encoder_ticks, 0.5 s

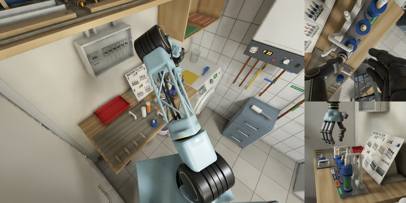R joints -16 58 -43 86 44 55 73, 806 -144 259, -1 -2 -100, -39 -92 2, 66, tips 0 -46 176, 30 43 178, 0 44 178, -30 43 178. Torso joints 780. Camera 14 189 1044, 61 -12 -78, -19 -98 0
1863,2708,1553,3026,2552,2670,2874,66,0,-46,176,30,43,178,0,44,178,-30,43,178,780

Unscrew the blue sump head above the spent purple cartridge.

1888,2805,1461,2891,2645,2772,3414,66,0,-45,176,30,44,178,0,44,178,-30,43,178,780
